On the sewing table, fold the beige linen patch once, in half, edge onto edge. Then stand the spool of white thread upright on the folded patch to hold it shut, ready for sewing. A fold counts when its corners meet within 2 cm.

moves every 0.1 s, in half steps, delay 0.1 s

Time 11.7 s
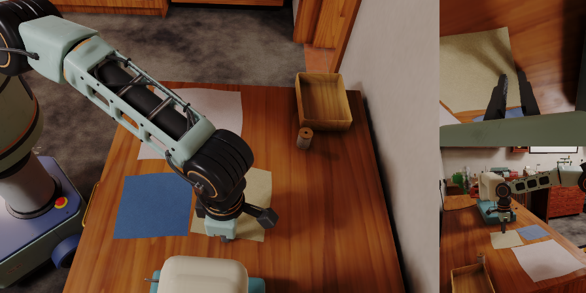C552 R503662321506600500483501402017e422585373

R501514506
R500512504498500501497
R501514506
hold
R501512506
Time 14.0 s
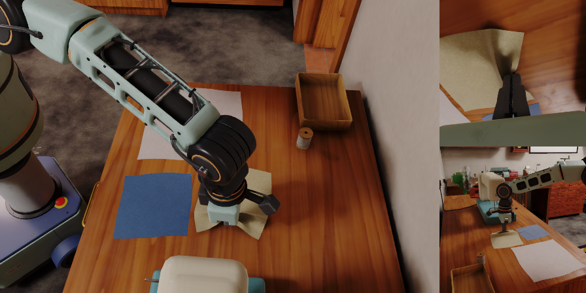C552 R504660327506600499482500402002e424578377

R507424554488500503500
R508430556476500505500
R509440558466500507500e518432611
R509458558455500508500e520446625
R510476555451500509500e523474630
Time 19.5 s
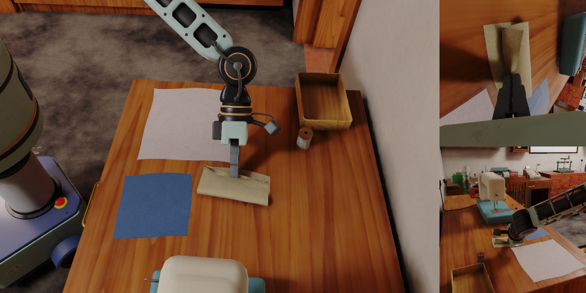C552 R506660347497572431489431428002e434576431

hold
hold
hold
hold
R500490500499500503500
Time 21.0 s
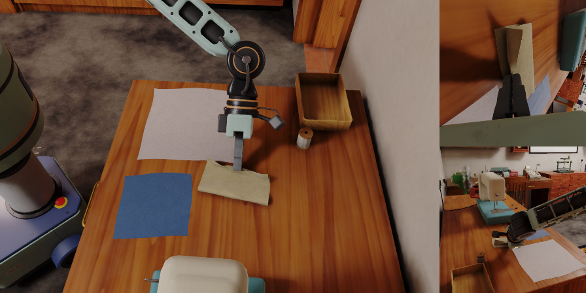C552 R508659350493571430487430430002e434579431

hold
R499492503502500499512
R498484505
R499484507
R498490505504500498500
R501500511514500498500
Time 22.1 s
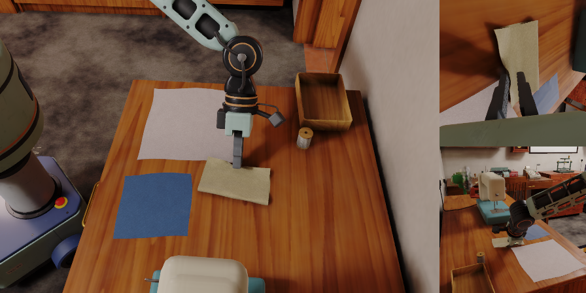C552 R508659355496586449483449415014e433568422

R505474524551500492500
R503460521552500494527
R500446509551500496500
R499438498550498499535
R498444492542498500500
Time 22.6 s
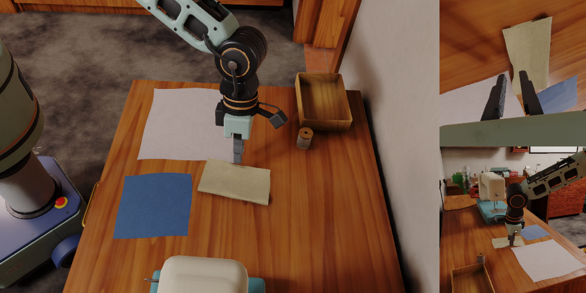C552 R509654359500598478481479404032e429560410

R499454489533498500500
R497470495521498502500
R498484496
hold
hold
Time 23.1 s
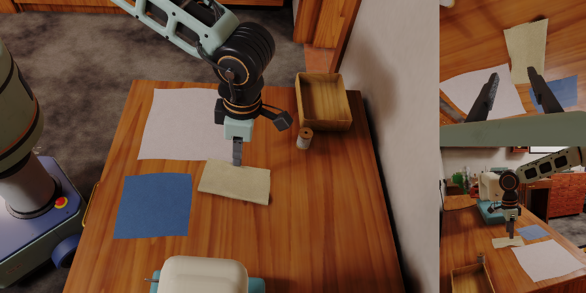C552 R509645358500600499483499401050e427560398

hold
hold
hold
hold
hold
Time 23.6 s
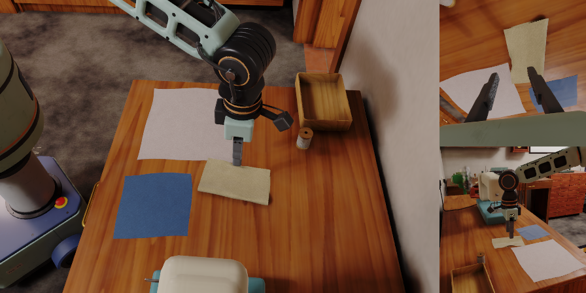C552 R509645358500600500483500401050e427560397

hold
hold
R500498500
R501498502
hold
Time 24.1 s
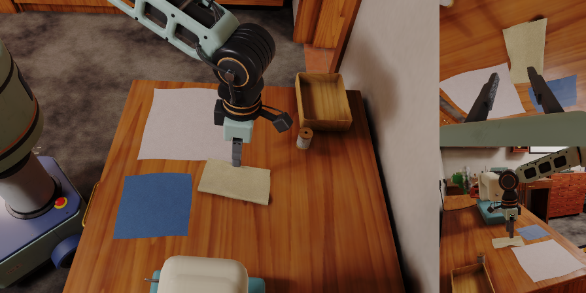C552 R508645357500600500483500401050e427560397

hold
R501520502500500500490
R500540500502502499477
R500560500
R499568498500502500473
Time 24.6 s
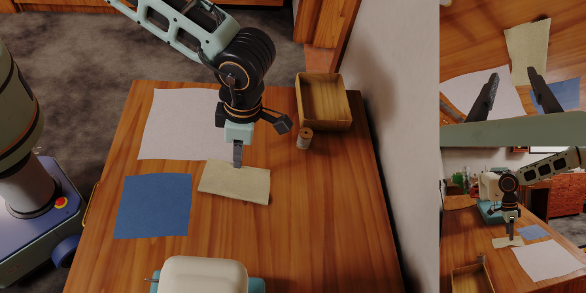C552 R509650358500600500482500402034e428562397

R500562500
R503554501
R501542502
R500530500500500500495
R499520498
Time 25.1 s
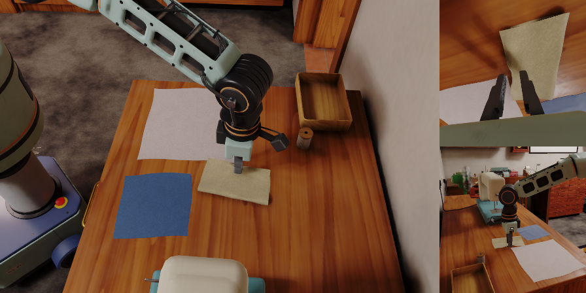C552 R509660358500600500482500402019e429568396

R498510496500500500496
R499506494
R499504494500500500496
R499504494
R497504495500500500497
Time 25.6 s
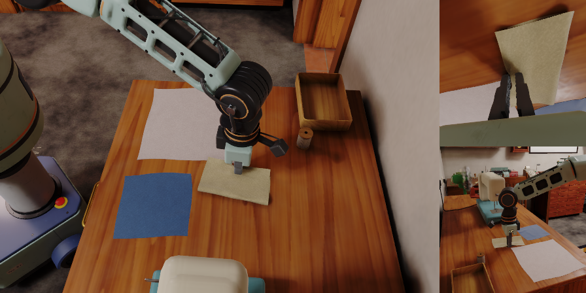C552 R509662357500600500482500402009e429570395

R497502495
R497502493501500497495
R498502492
R498504492500500500500
R499504494
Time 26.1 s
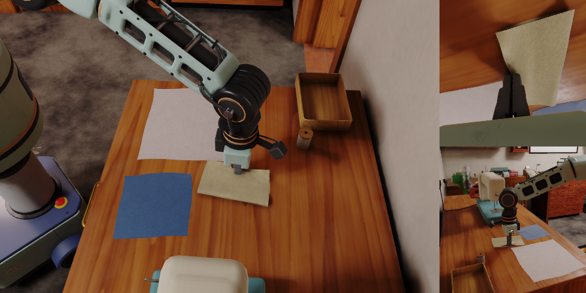C552 R509663356501600500482501402002e429570395

hold
R498502496500500500500
hold
hold
hold
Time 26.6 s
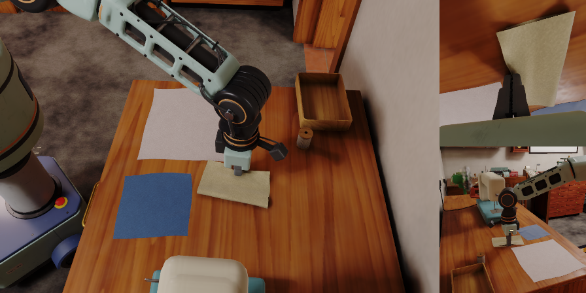C552 R509663355500600500482500402002e429571394

R497490499
R498476496
R498462490498500501500
R497454484496500500500
R495454474492500502500
R491458467490500502500
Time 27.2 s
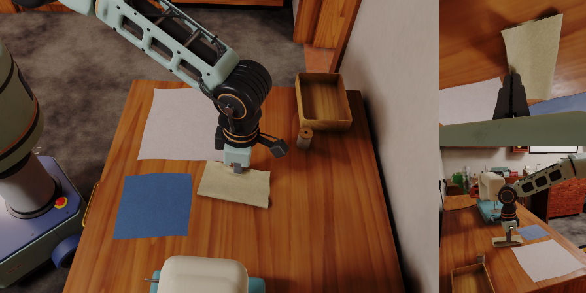C552 R508657353500600499482499402002e428567394

R489468461488500503500
R490476459488500503500
R493484470
R497492484496500500500
hold
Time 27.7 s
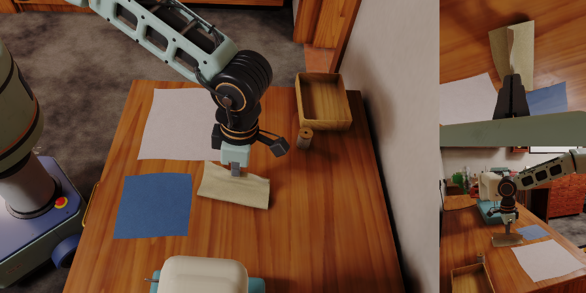C552 R507652347498600493482492402002e428566394

hold
hold
hold
hold
R500498500
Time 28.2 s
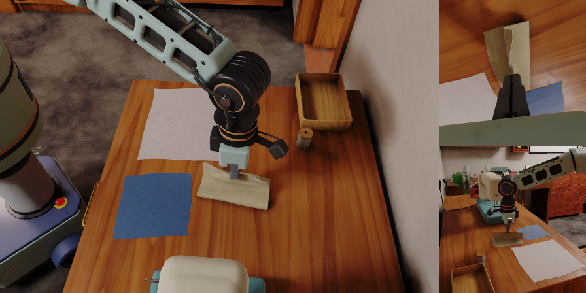C552 R506652345499600492482492402002e427565393

R501498502
hold
hold
hold
hold
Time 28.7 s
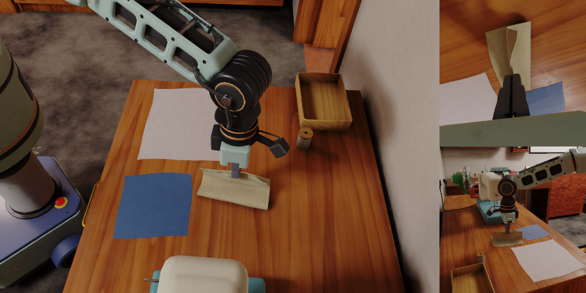C552 R507652346499600492483492402002e428565394

hold
hold
R496486486
R495474474
R493468457
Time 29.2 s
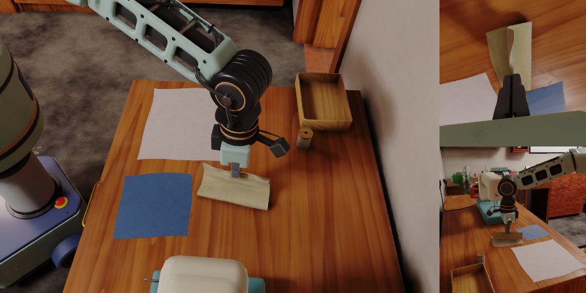C552 R507652346499600492483492402002e428565394

R492472449
R490484441
R489498437
R488510441
R490518450
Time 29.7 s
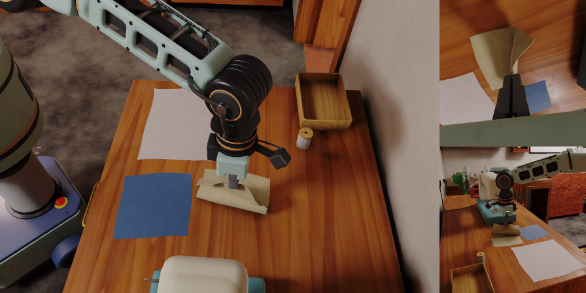C552 R505647336499600492482492402002e426568387

R493514466
hold
hold
R498500496498500501500
hold
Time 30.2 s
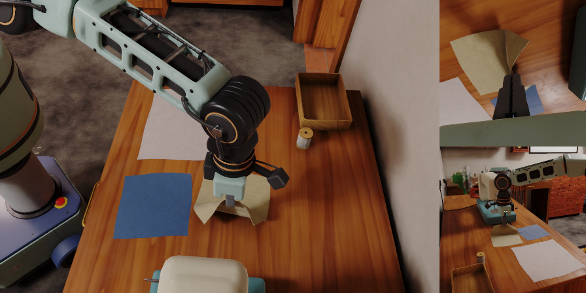C552 R504649329499600492483492402002e425573382

R500500500
R499498498500500500500
hold
hold
hold
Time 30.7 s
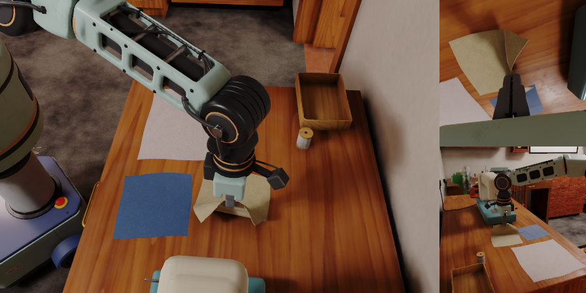C552 R504649329498600491483491402002e425574382

hold
hold
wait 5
R502490519492500502500
R505482535484500503500
R509482553471498504500
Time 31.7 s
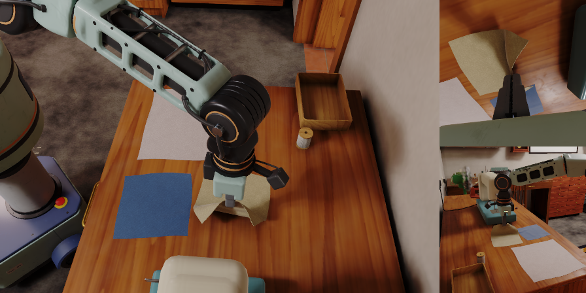C552 R504649330498599490482490402002e425573383

R510490559461500507500
R509504558455500508500
R508512556451500507500e527494631
R507518548451500507500
R506524541451500507500
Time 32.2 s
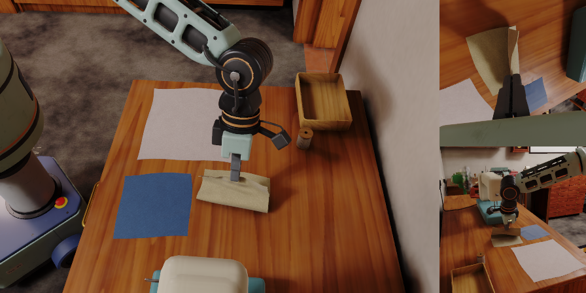C552 R506649342493591460484459410002e431565408

R504532533451500507500
R503538525453500508500
R504544518459500508500
R504544514468498506500
R503532507479498503500
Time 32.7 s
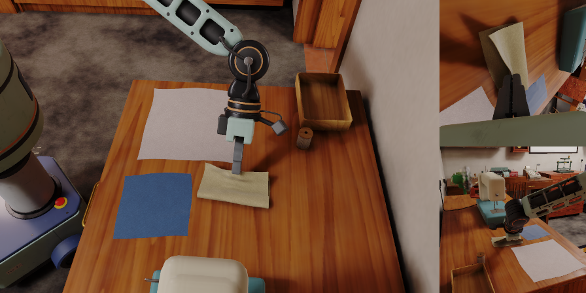C552 R507657347488575435487434426002e434578424

R503518505
hold
hold
hold
R497498497
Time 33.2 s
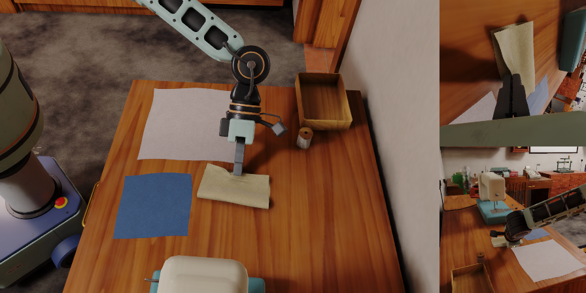C552 R507660348488572431488430429002e435581426

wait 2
R499500498
hold
R500496500500500500512
R500488504500502500500
R501484506
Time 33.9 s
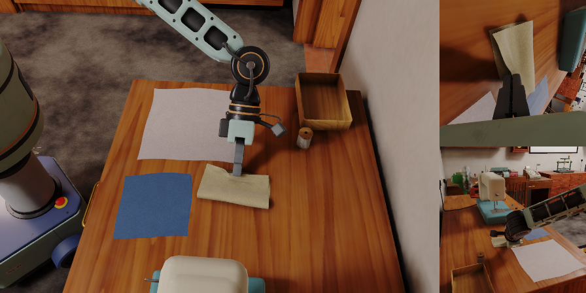C552 R507660347488572431488430429002e435581426

hold
R501490506508500498513
R501488513521500497500
R503480521535500495506
R505474524543500493500
